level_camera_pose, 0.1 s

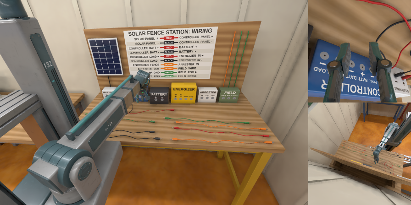R -136 575 935, -21 93 31, -83 0 -55, 28. Base. Camera 673, -3 54 84, 100 5 0
R466644484479593531417500445028 B500500500

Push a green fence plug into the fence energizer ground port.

R480644475473593526430500429028
